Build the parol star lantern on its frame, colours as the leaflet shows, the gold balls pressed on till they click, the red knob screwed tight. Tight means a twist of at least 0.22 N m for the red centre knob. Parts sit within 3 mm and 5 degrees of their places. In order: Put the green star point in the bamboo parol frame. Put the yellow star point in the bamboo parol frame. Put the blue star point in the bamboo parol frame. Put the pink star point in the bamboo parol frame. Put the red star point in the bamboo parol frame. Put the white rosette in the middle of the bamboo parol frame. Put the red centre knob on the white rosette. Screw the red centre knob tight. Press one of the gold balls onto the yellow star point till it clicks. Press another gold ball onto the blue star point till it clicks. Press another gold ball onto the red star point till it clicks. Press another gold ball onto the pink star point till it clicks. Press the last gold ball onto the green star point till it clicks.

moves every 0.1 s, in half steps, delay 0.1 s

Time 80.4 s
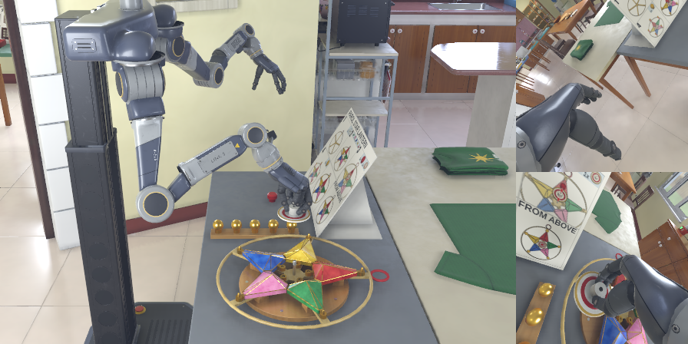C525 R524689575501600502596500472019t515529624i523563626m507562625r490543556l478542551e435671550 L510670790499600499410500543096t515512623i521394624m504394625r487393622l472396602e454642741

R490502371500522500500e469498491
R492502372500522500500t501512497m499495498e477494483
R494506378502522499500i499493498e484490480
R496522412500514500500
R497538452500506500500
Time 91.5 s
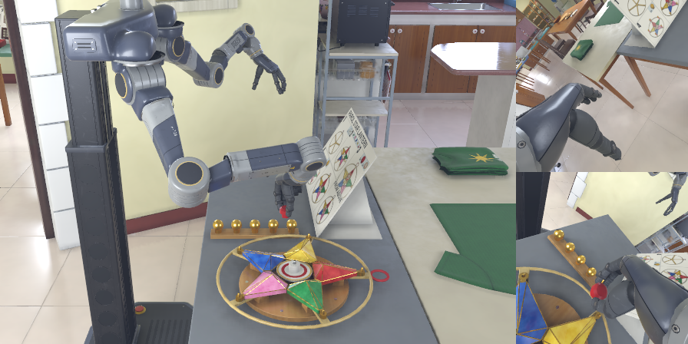C525 R519690576500600501467499594025t515526624i524565625m505566625r490543556l478542551e459645527 L510670789499600499410500543096t515512623i521394624m504394625r487393622l472396602e454642741

R507500373500484500500e507466480
R508502375498484501500t502520494i498489496e515462484
R509506383498486501500t502519495i498490497m500491497e522464490
R508518414498490501500t502518495e523476500
R505528451e520490507
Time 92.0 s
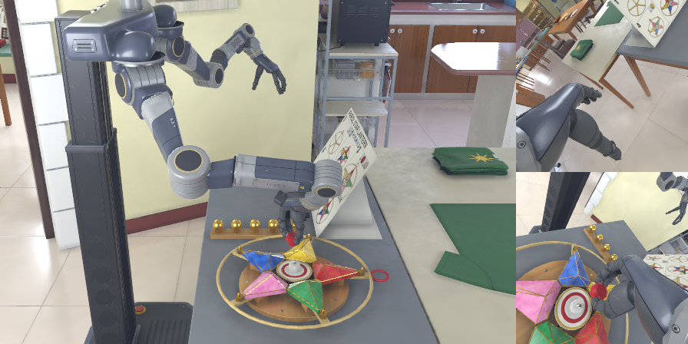C525 R521691543500600501455499589025t515525624i525565626m506566625r490543556l478542551e461636521 L510670789499600499410500543096t515512623i521394624m504394625r487393622l472396602e454642741

R504526481
R500518496499498498500
R498512501
R498506501
hold
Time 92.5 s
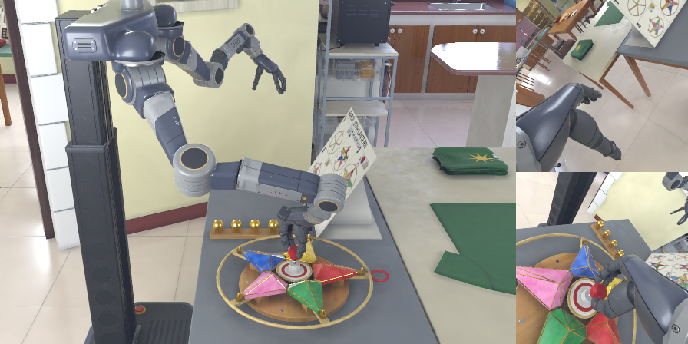C525 R522697539500600501453499588025t515525624i525565626m506566625r490543556l478542551e463636523 L510670789499600499410500543096t515512623i521394624m504394625r487393622l472396602e454642741

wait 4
R498498501
hold
hold
hold
R497502499501500502500
R499504498
R499506498
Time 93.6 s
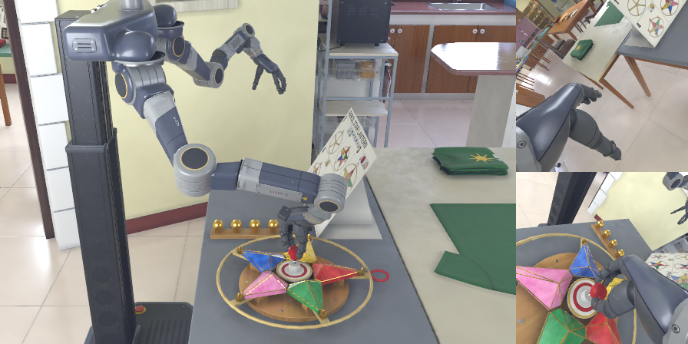C525 R522697539500600501453499588025t515525624i525565626m506566625r490543556l478542551e464636523 L510670789499600499410500543096t515512623i521394624m504394625r487393622l472396602e454642741

R499510498
R497512499
R497512499
hold
hold
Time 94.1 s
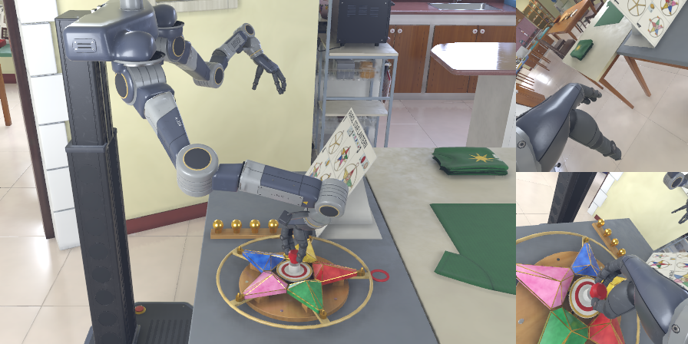C525 R522700539499600501453498588025t515525624i525565626m506566625r490543556l478542551e465636524 L510670789499600499410500543096t515512623i521394624m504394625r487393622l472396602e454642741

R498502501500550500500t503520494i497489496
R500502500500598500500e410544477
R497502499500616500500e389554482
R497504499500618500500t503523493i497487496m499489495e382560500
R497504499502618499500t503525492i497486496m499487495e385564518
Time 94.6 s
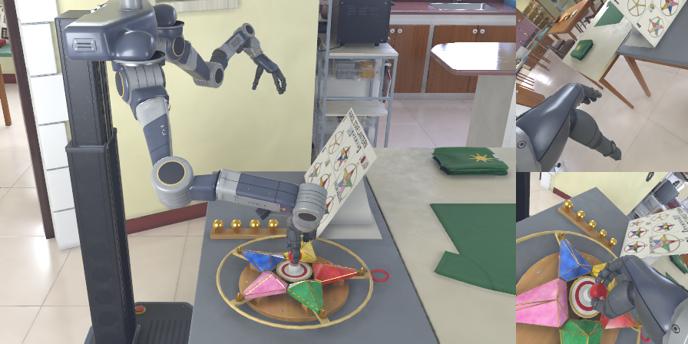C525 R522700539500600501508499600025t515525624i524565625m507566625r490543556l478542551e449644521 L510670789499600499410500543096t515512623i521394624m504394625r487393622l472396602e454641741

R498502501502616499500t504526491
R498502501500614500500t504527491i498485495m500487495
R498504501500612500500
R498502501499610498500t503526491
R498502501499608498500t503524493i497486496m500488496
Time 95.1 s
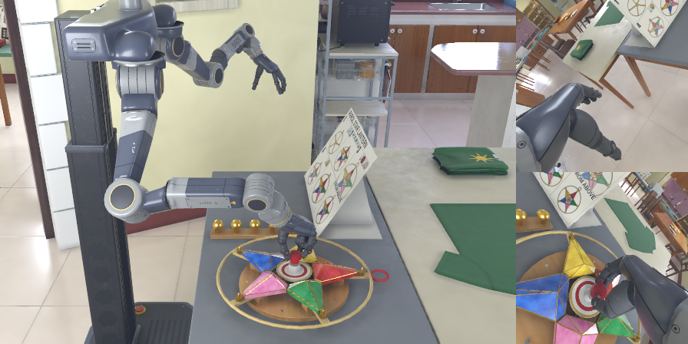C525 R522700539501600501592499540025t515526624i524565625m506566625r490543556l478542551e423660531 L510670789499600499410500543096t515512623i521394624m504394625r487393622l472396602e454642741

R500502500500608500500
R499502498500608500500t503522493i497487496m500489496
R497502499498608501500t503521494i498488496m501490496e538524556
R497502499498610501500t503519495i498489497m501491497e557506515
R497502499500612500500e579492487
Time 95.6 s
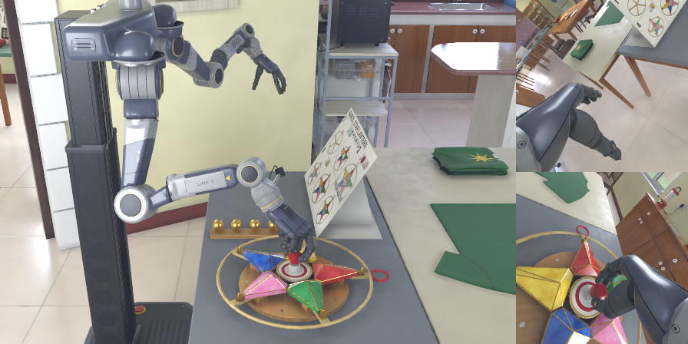C525 R523700539501600500583499444025t515526624i524565626m506566625r490543556l478542551e425673553 L510670790499600499410500543096t515512623i521394624m504394625r487393622l472396602e454641741

R497502499500616500500e600480477
R497502499498618501500e614470485
R497502499498618501500e616466501
R498500501500596500500t501511497i499494498m500495498e592472516
R498500501501554502500t500501500i500499500m500499500e549490528
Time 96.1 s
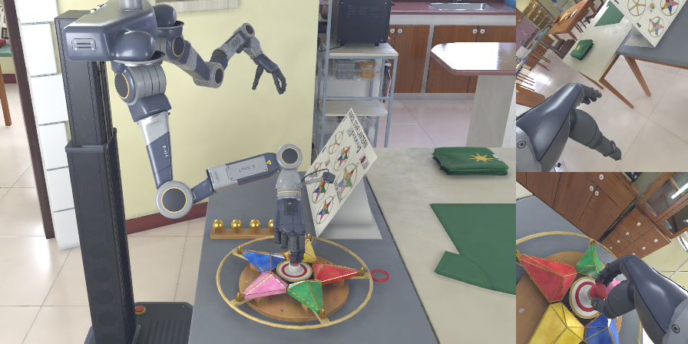C525 R523700539501600498490498401026t515525624i524565626m506566625r490543556l478542551e450667550 L510670790499600499410500543096t515512623i521394624m504394625r487393622l472396602e454641741

R497502499501498502500t500499500i500501500m500501500e500510523
R496502500501438502500t501497500i500503500m500502500
R496502500500398500500t501497500i500504500m500503500
R497500499502384499500t500494500i500509500m500507500r500499502l500499501
R497498499500386500500t500493500i499509500m500509500r500498504l500498503
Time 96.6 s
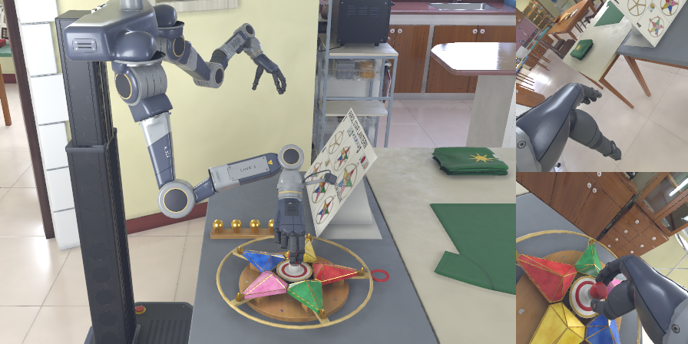C525 R522700539500600499509499400032t515522624i524569626m506569626r490543556l478542551e445671555 L510670790499600499410500543096t515512623i521394624m504394625r487393622l472396602e454642741

R498498501499394498500t500495500m500506499r500499503l501497504e421520541
R500500500499400498500t500498500r500499506l501499505e444510532
R499500498499402498500e465504515
R499498496501404497500l500500503
R499498496501398497500r500500502
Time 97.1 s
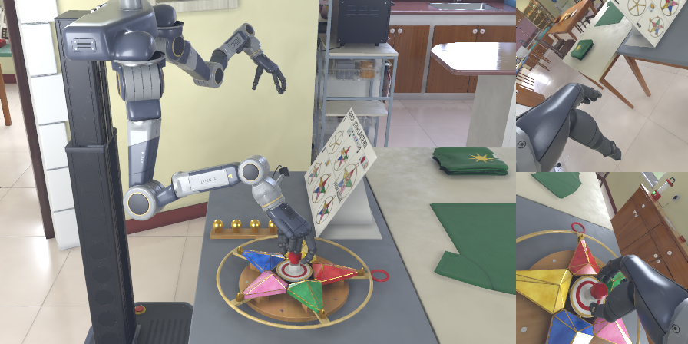C525 R522700539500600499588499453047t515516624i523578626m506577625r490541563l479539557e426676563 L510670790499600499410500543096t515512623i521394624m504394625r487393622l472396602e454641741

R499500496502390499500r500500502l500500502
R497500497502384499500
R497498497502384499500
R499498496502384499500
R499498496502382499500e578424406
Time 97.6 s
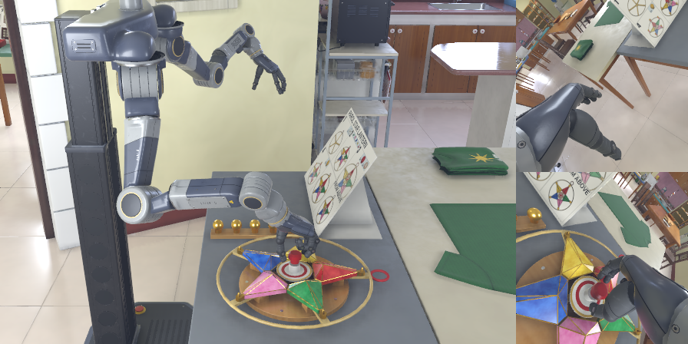C525 R522700539501600500586500551047t515516624i523578626m506577625r490541565l478539559e429668542 L510670789499600499410500543096t515512623i521394624m504394625r487393622l472396602e454642741

R499496498503382501500
R500496500503384501500
R500496500502384499500
R499496498502384499500t500501500i500498499
R500496500502414499500t500509500i500490499m500492500
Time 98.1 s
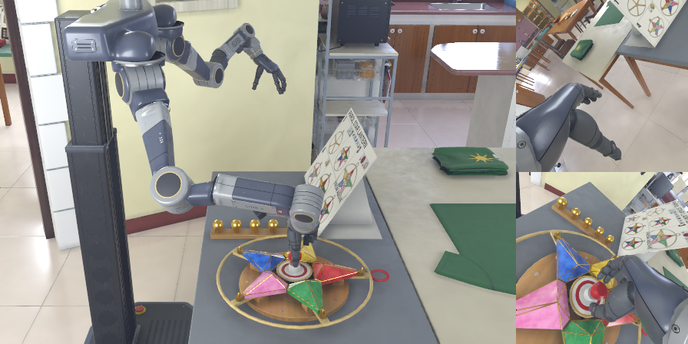C525 R523701539500600501493499600047t515516624i523578626m506577625r490541565l478539559e454648526 L510670789499600499410500543096t515512623i521394624m504394625r487393622l472396602e454642741

R498496501500458500500t500512500i500488500m500489501
R497498499500486500500t500511500i500490500m500489500
Rt501511498i500495499m500496499r500500499l501500499
Rt502524492i499489496m500492495r500500497l501500497
Rt504535485i498484494m499486493
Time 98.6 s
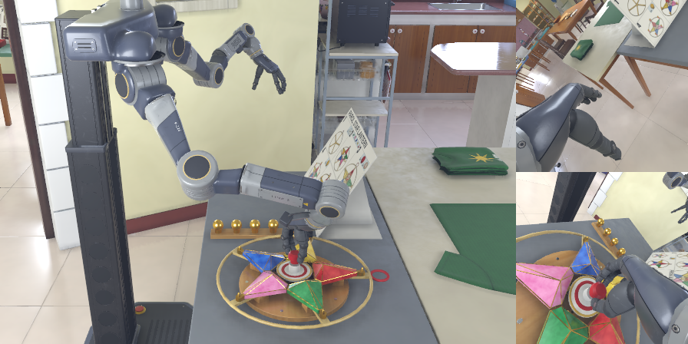C525 R523700539499600502453498588028t515525625i524568626m506568626r490541565l479539559e465641528 L510670789499600499410500543096t515512623i521394624m504394625r487393622l472396602e454642741

Rt504533487r500500497l500500497
R496498501500530500500t503531488i497482495m500485495r500500497e477508490
R496498501500578500500t503533486i497480494m500484494l501501498e431536481
R494500500500606500500t503529489i497483495m500487496r500500497l501501498e400560491
R496500500500614500500t504530488m500487495l500501498e391572511
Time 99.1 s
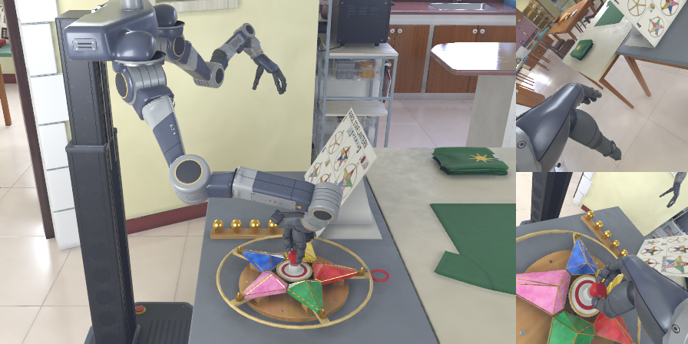C525 R523700539499600501479499598025t515527624i524567625m506566624r490541561l479540555e458645526 L510670789499600499410500543096t515512623i521394624m504394625r487393622l472396602e454642741

R498500501500616500500r500501497l500500498e393574534
R498500501500618500500t505528490i498485496m500488496l500500498e401574555
R498500501500618500500t505525491i498486496m500490496l500501498e413570574
R499500503499616498500t505523492i498487496r499501499
R499500503499616498500t505521493i497488496m500491497r499501499
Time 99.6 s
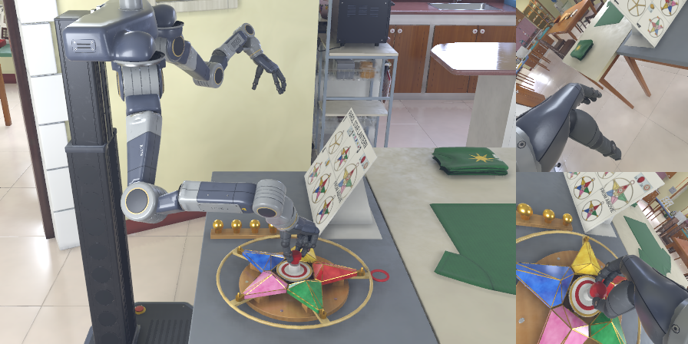C525 R522700539500600501577499564025t514527624i525567625m506567625r490541557l479541552e431664536 L510670789499600499410500543096t515512623i521394624m504394625r487393622l472396602e454642741

R499500503498616501500t505521494i498489497m500493498
R499500503498610501500i498489497r500501499
R498500501498602501500t505523492i498488496m500492497
R500500500498598501500
R500500500498598501500t506525492i497487496m500491497e527498492
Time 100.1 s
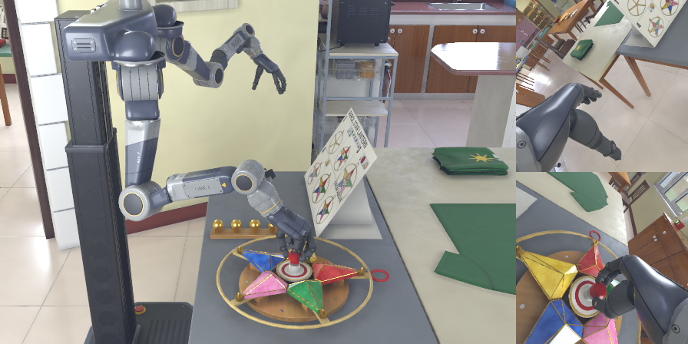C525 R522700539501600500594499466025t514527624i524567625m506567625r490543556l478542551e425675562 L510670790499600499410500543096t515512623i521394624m504394625r487393622l472396602e454642741

R500500500498598501500t506530489i497484495m500488496e546490463
R500500500498604501500t507532488i497483495e573480451
R500500500498612501500t506531488e599472456
R501500497498616501500t506530489i497484495e613466472
R501498497499614503500t505525492i498486496m500490497e614462491
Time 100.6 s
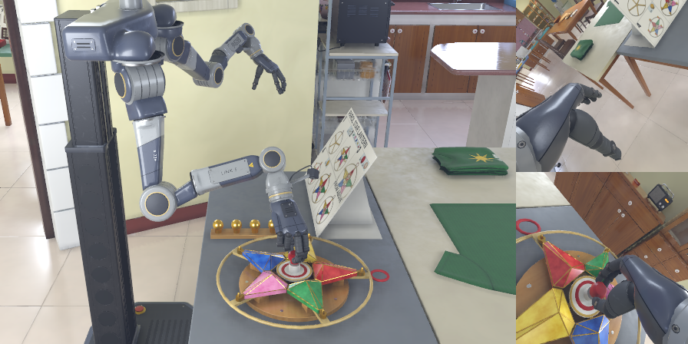C525 R522700539501600499525499403025t514527624i524567625m506566625r490543556l478542551e440672555 L510670790499600499410500543096t515512623i521394624m504394625r487393622l472396602e454641741

R501498497499580503500t502511498i499494499m500496499
R501498497501534502500t500499500i500501500m500501500
R499500498500472500500t501498500i500502500m500502500
R499500498500416500500t502498500i500503500m500503500
R497500497501390502500t501497500i500504500m500503500
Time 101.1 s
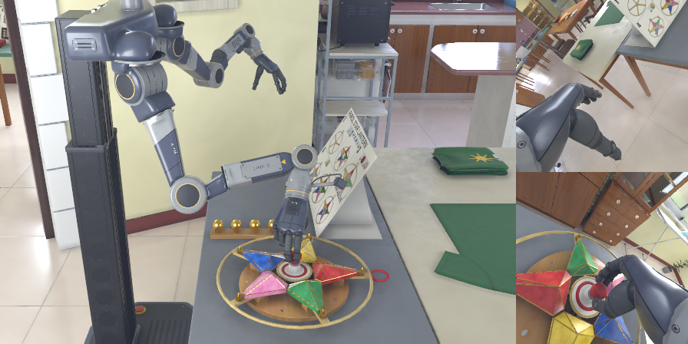C525 R523700539500600498477498403029t513524624i524568625m506569625r490543556l478542551e453668555 L510670790499600499410500543096t515512623i521394624m504394625r487393622l472396602e454642741

R496500500500384500500t500491500i500508500m500508500r500499504l500500502
R496500500500390500500t500491500l500499503
R497498499499398498500t500495500r500497504l501497504e431516539
R499500498499400498500r500499505l501498505
R499502496499402498500r500499505l500500503
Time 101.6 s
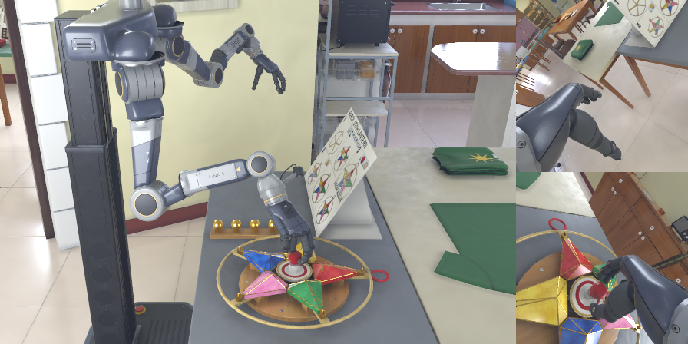C525 R522700539501600500571499429047t515515624i524577625m506577625r490541560l478540554e429675562 L509670790499600499409500543096t515512623i521394624m504394625r487393622l472396602e454642741

R499502496499402498500t500501500r500500504l500500503
R499500496500394500500e497480430
R496502495500386500500e508466397
R495502493500384500500r500500501l500500501
R496500495503384501500
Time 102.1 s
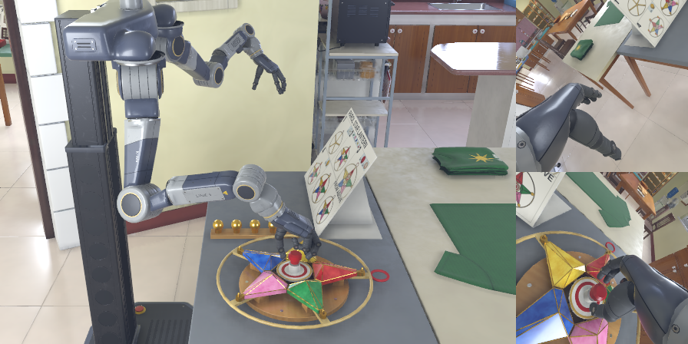C525 R523700539501600500598499519046t515516624i524577625m506577625r490540565l478539559e426672551 L510670790499600499410500543096t515512623i521394624m504394625r487393622l472396602e454641741

R497498497503384501500
R499498498502382499500
R500498500502382499500
R500498500503384501500
R500498500501384502500e616422484
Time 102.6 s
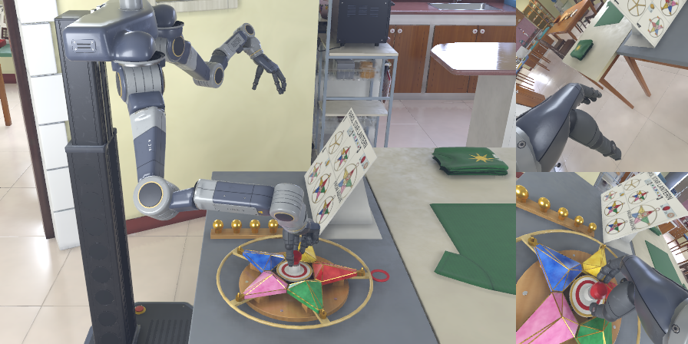C525 R522701539501600501528499596046t515516624i524577625m506577625r490540566l478539559e444655528 L510670789499600499410500543096t515512623i521394624m504394625r487393622l472396602e454642741

R500496500500392500500t500504500i500495500m500496500e606430503
R499496498502430499500t500512500i500488500m500488500
R497498499500470500500t500512500i500489500m501488500
Rt501506499i499497499m500498499l501500500
R496500500500500500500t502519494i498492497m500494496r500500498l501500498
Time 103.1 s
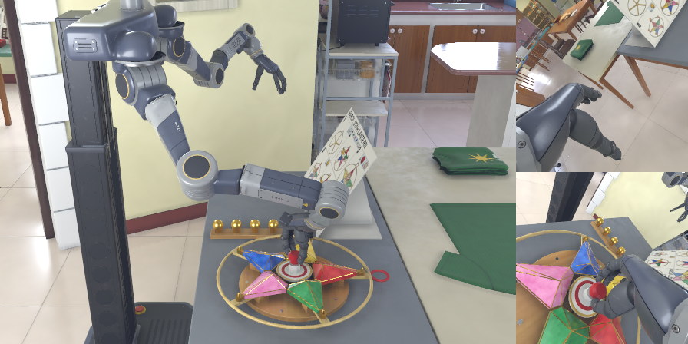C525 R523700539499600501453498588029t515524625i524568626m506568626r490540566l478539559e465641527 L510670790499600499410500543096t515512623i521394624m504394625r487393622l472396602e454642741

R497500499t504534486i497484494m499486493r500500497
Rt505541481i497479493m499481492r500500497l501500497
R498498501500508500500r500500497
R499498503500548500500t505540481i498478492m500480492r500500497l501500498
R499498503499592498500r500500497l500500498
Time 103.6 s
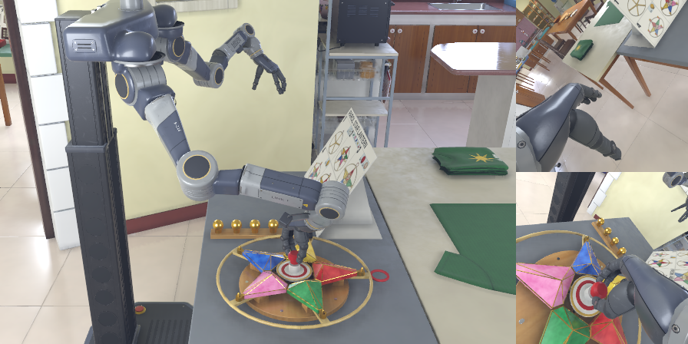C525 R523700539499600501455498589025t515528624i523567625m505568624r490540563l479539556e465641527 L510670789499600499410500543096t515512623i521394624m504394625r487393622l472396602e454642741

R496498501499612498500t504537483i498480493m500482493r500500497l500500498e392566498
R496498501500616500500t504534486i497483495m499484494l500500498e391568516
R498500501502616499500t505530489i497486496m499485495r500501497l500501498e397570539
R498500501502618499500t506527490i497488496m499486495
R500500500500616500500t505525492i497489497m499488496l500501499
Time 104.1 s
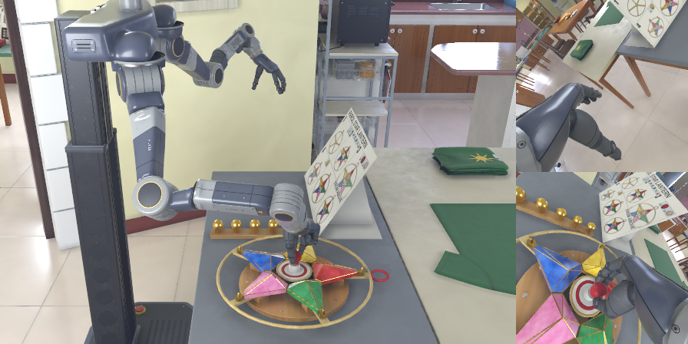C525 R522700539500600501550499587025t513527624i525566625m507568625r490540559l479540553e438658530 L509670789499600499410500543096t515512623i521394624m504394625r487393622l472396602e454642741

R501500502498616501500t505522493i497490497m499489496r500501499l500501499
R501500502498616501500t504521493m499490496
R500500500499614498500t504521494i498491497m500491497r499501499l500501499
R500500500499608498500t504522493i498490497r499501499
R498500501498602501500t504527491i498488497m500489497
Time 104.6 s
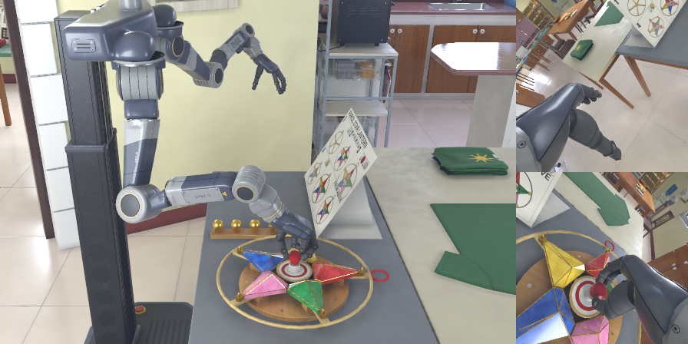C525 R522700539502600501600498496026t514526624i524566625m506567624r490542557l478541551e425674557 L510670789499600499410500543096t515512623i521394624m504394625r487393622l472396602e454642741

R498500501499598503500t505529490i498487496m500488496r500501499e518502508
R500500500499596503500t505531488i498485495m500486494e535492474
R500500500498598501500t505529489i498486495m500486494e558486456
R499500498498606501500m499487495r500501500e586478450
R499500498499614503500t505528490i498487496e608468459
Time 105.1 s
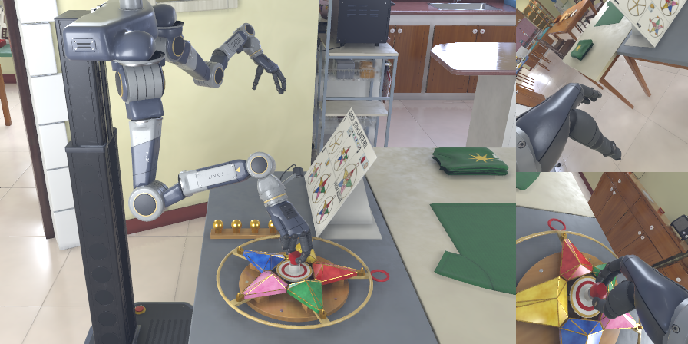C525 R522700539502600500556499417025t514527624i524566625m506567625r490543556l478542551e432674559 L510670789499600499410500543096t515512623i521394624m504394625r487393622l472396602e454641741

R501500497499616503500e618462479
R499498498499604503500t503519495i499491498m500492498e604464497
R499498498499564503500t501504499i500498499m501498499
R499498498501510502500t500499500i500501500m501501500
R497498499501448502500t501498500i500503500m500502500
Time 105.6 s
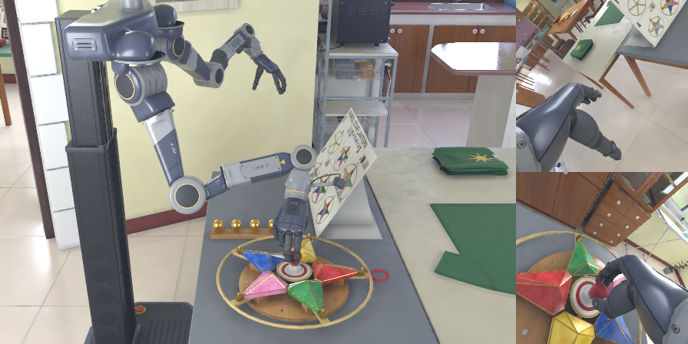C525 R523700539500600498468498405026t513526624i524566625m505568625r490543556l478542551e456667555 L510670790499600499410500543096t515512623i521394624m504394625r487393622l472396602e454642741

R497500497501402502500t501497500i500504500m500503500
R495500498501386502500t500494500i500505500m500505500r500499501l500500501e395532510
R496500500500386500500t501491500i500507500m500507500r500498503l500499504e397528528
R498502501500392500500t501494500i500506500r500497504l500499503e415522541
R500502500498398501500m501503500r500499506l501498505e440514538
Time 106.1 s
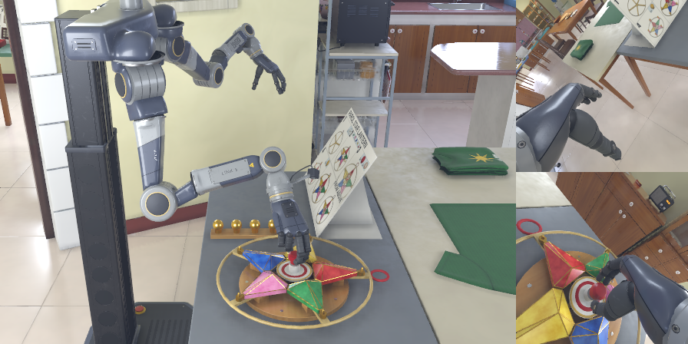C525 R522700539501600500546499411040t514519624i524573625m506574625r490542557l478541552e435674557 L509670790499600499409500543096t515512623i521394624m504394625r487393622l472396602e454642741

R499500498497402499500l500500503e461506521
R497500499499402498500r500500503l500500503e476500494
R497502497500398500500t500501500r500500502e488490457
R497504497500390500500r500500502e500474416
R497504497502384499500r500500502l501500501e515458392
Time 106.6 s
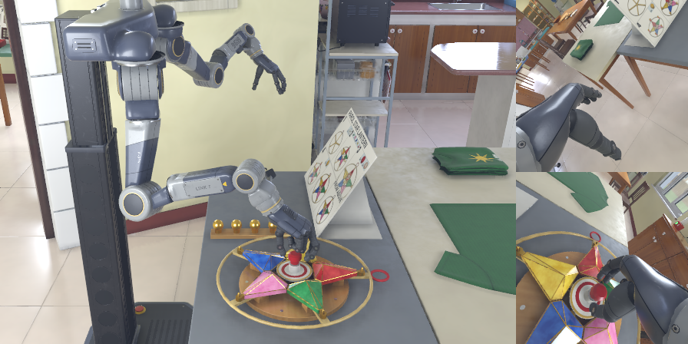C525 R523700539501600499599499484046t515516624i524577625m507577625r490541564l478540558e425675559 L510670790499600499410500543096t515512623i521394624m504394625r487393622l472396602e454642741

R496502495503382501500
R497500497503382501500
R497498499502382499500l500499501
R499498498502382499500
R499498498502384499500
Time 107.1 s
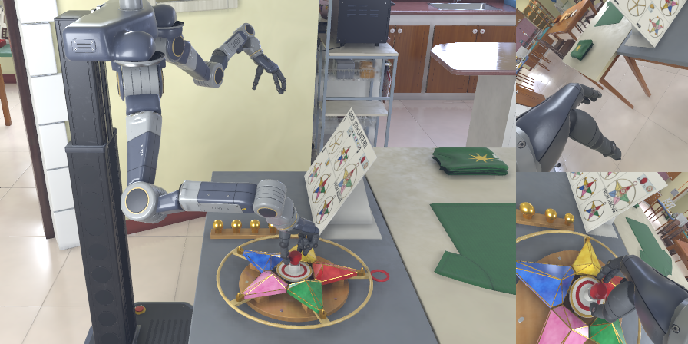C525 R522701539501600501559499580045t515517624i524577625m507577625r490541566l479540559e435660532 L510670789499600499410500543096t515512623i521394624m504394625r487393622l472396602e454641741

R500496500503384501500
R498496501501384502500e616424496
R498496501500404500500t500507500i499493500m500493500e593440508
R499498498500448500500t500512500i499489500m500488500
R497500497500482500500t500511500i500489500m500489500
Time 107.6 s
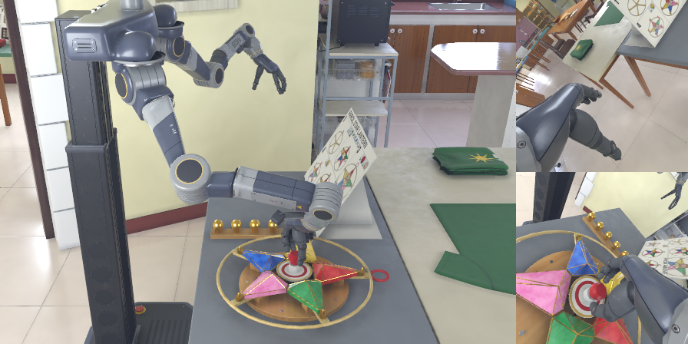C525 R523700539499600501460498592042t515518624i524575625m507575625r490540566l478539559e463642526 L510670789499600499410500543096t515512623i521394624m504394625r487393622l472396602e454642741

Rt501509499i500497500m499497499
Rt503524492i499491497m499492496r500500498l501500498
Rt505538483i497484494m499485492r500500497
Rt506540481i497481493m500482492r500500497l501501497
R496498501500522500500t506541480i497477492m500479491r500500497
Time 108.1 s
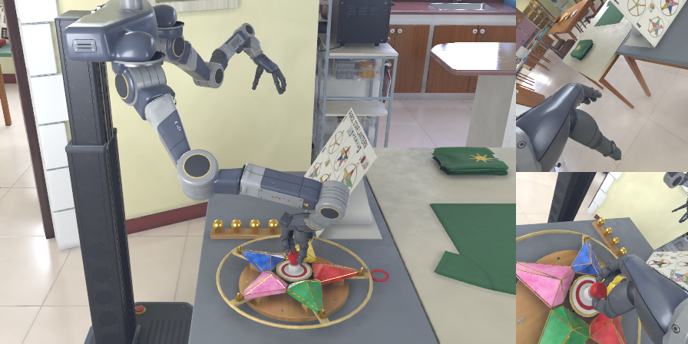C525 R523701539499600501453498588026t514527624i524568625m506568624r490540564l479539558e465640527 L510670789499600499409500543096t515512623i521394624m504394625r487393622l472396602e454642741

R496498501500568500500r500500497l501500498
R496500501500604500500t506539482i498479493m498481492r500500497l500500498
R496500500500616500500t505535485i498482494m498483493r500500497l500500498e388566504
R496500501501618497500t505532487i498484495m499485494l500500498e389568523
R498500501501618497500t505528489i497485495m500486495r500501497l500501498
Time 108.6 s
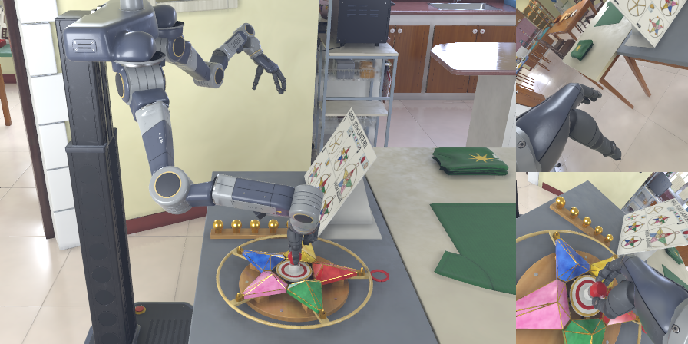C525 R523701538499600501517499599025t514527624i524567625m506567624r490540560l479540554e448651526 L510670789499600499410500543096t515512623i521394624m504394625r487393622l472396602e454642741

R499500503500618500500t505526491i497487496m500487496l500501498
R499500503500618500500t504525492m499488496
R501500502501618497500t504525492i498488497m499489496r499501499l500501499
R501500502501618497500t504524492i499488497m500490496
R501500502500616500500t504525492r500502499
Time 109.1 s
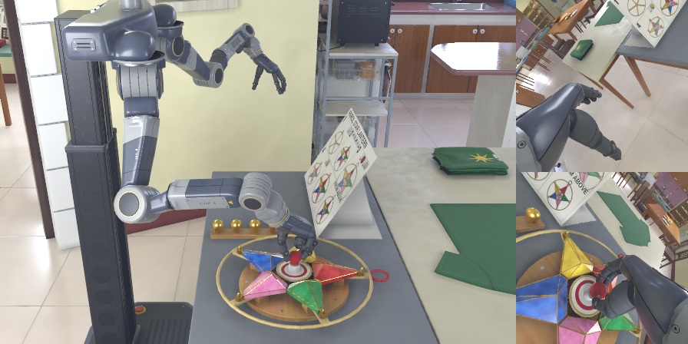C525 R522701539501600501595499530026t514526624i523567625m506566625r490541557l478541552e426669546 L510670789499600499410500543096t515512623i521394624m504394625r487393622l472396602e454641741

R501498502500610500500t504527491i499487496m500489496
R501498502499604498500t505528490e512512538
R501500502499600498500i498487496e525500499
R500500500499598498500e545492472
R502500499498604501500e572482458
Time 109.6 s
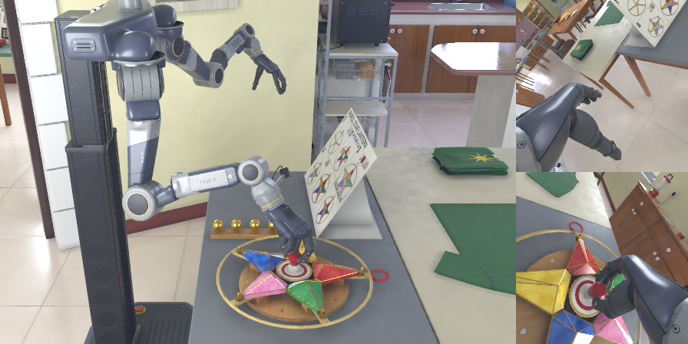C525 R522700539501600500577499436025t514526624i524567625m506566624r490543556l478542551e427675562 L510670789499600499410500543096t515512623i521394624m504394625r487393622l472396602e454642741

R502500499498612501500e597474457
R502500499499618498500e611466471
R501498497499618498500t505526491i498488496m500490496
R501498497500586500500t502512497i499494498m500495498
R501498497500540500500t500499500i500501500m500501500
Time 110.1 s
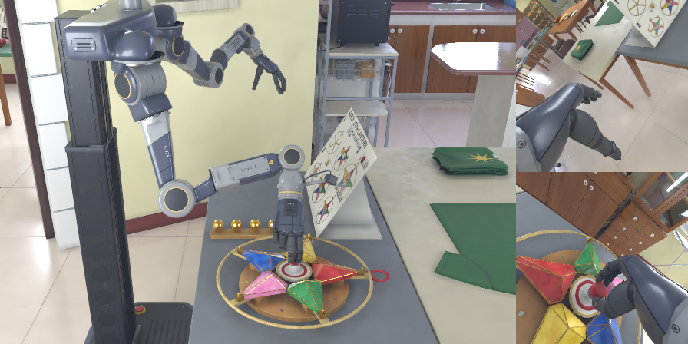C525 R522700539500600498484499401025t514526624i524567625m506566624r490543556l478542551e451668554 L510670790499600499410500543096t515512623i521394624m504394625r487393622l472396602e454641741

R501498497500478500500t500498500i500501500m500501500
R499500498500422500500t501497500i500503500m500502500
R497500497502392499500t501497500i500504500m500503500e399532500
R496500500502384499500t501491500i500509500m500509500r500499502l500499501e391532518
R498500501499390498500t501493500i500506500r500498506l500500503e403526537
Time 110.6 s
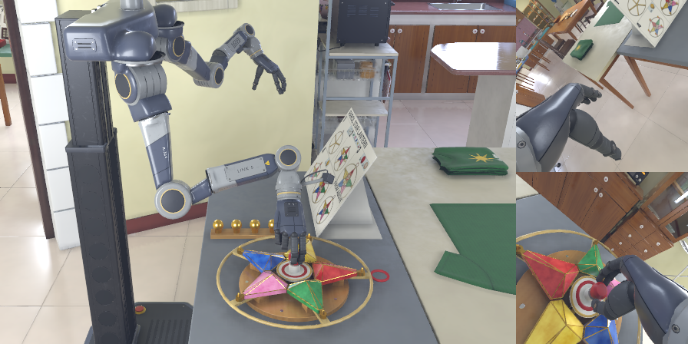C525 R523701539500600499516499401033t514523624i524571625m506570625r490543556l478542551e443671554 L510670790499600499410500543096t515512623i521394624m504394625r487393622l472396602e454642741

R500498500499398498500m500505500r500499504l500499503e426518541
R499498498499402498500i500501500r500497504l501498506e449510530
R499500496501404497500r500498504
R499500496501404497500l500500503
R499500496502396499500l500500502
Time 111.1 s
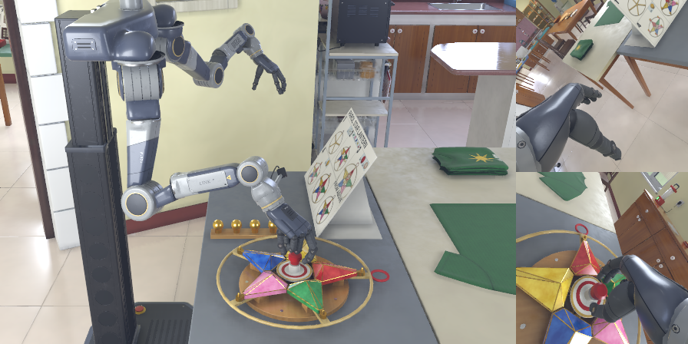C525 R523700539501600499591499458046t515516624i524577625m506577625r491539563l479539558e425675561 L510670790499600499410500543096t515512623i521394624m504394625r487393622l472396602e454642741

R497500497502388499500r500500502
R496500495502384499500e520446383
R498500494502384499500t500501500r500501501
R499498496503384501500
R499496498503384501500
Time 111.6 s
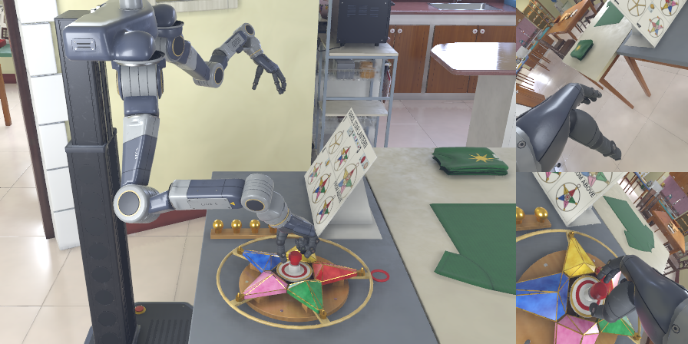C525 R522701539501600500582499557047t515516624i524577625m506577625r491539566l479539559e429665537 L510670789499600499410500543096t515512623i521394624m504394625r487393622l472396602e454641741

R500496500502384499500
R500496500502384499500
R499496498503384501500
R500496500503388501500t500503500i500497500m500497500e612430507
R500498500502426499500t500511500i500489500m500489500e574454510
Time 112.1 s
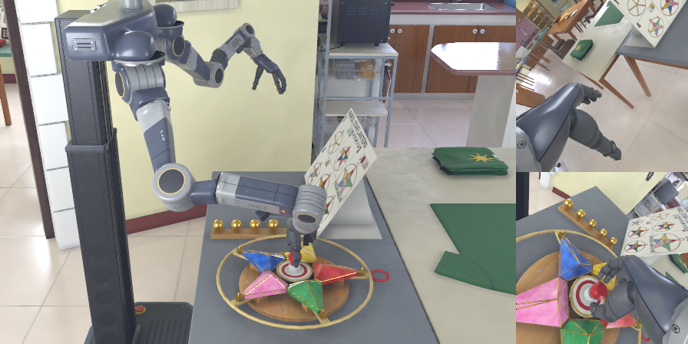C525 R522701539499600501487499599046t515516624i524577625m506577625r491540566l479539559e456646525 L510670789499600499410500543096t515512623i521394624m504394625r487393622l472396602e454641741

R499498498500468500500t500511500i500489500m500489500
Rt500502500i499500500m500499500
Rt501515496i499494498m500495498r499500499l500500499
R497500499500500500500t503531488i498485495m500487494r500500497l501500497
Rt505542480i498479493m499481491r500500497
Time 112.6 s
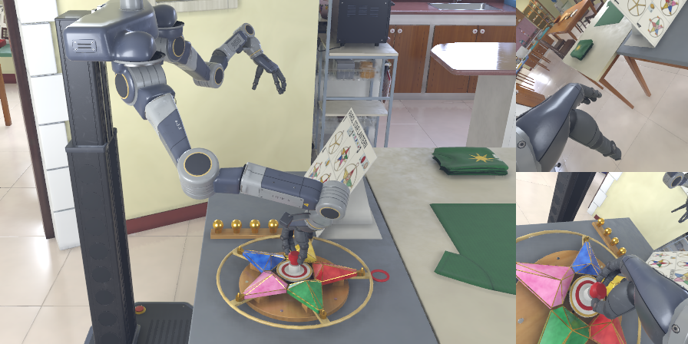C525 R523700539499600501453498588029t515525624i523569625m506569625r490540565l479539559e466640527 L510670789499600499410500543096t515512623i521394624m504394625r487393622l472396602e454642741

R498500501500506500500t506539481m499482492r500500497l501501497
R496500501499544498500t506540481i497478493m499481492r500500497l500500498
R496500501499588498500r500500497l500500498
R496500500500612500500t506539482m500482493r500500497l500500498e393562494
R496500500500618500500t505536484i497481494m501484494r500501497l500501498e388566510
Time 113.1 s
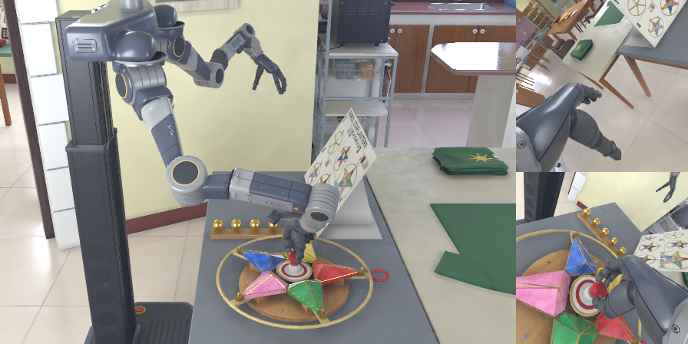C525 R523701539500600501484499599024t514528623i524568625m505566624r490540561l479540555e457645525 L510670789499600499410500543096t515512623i521394624m504394625r487393622l472396602e454642741

R498500501500618500500t505533486i497482494m501486494l500501498e391572533
R499500503500618500500t505530488i497484495m500487495r500501498l500501498e399574555
R499500503499618498500t505528489l500501498e415570575
R499502503499616498500t505527490i498485496m500488496r499501499
R501500502499616498500i498486496m500489496
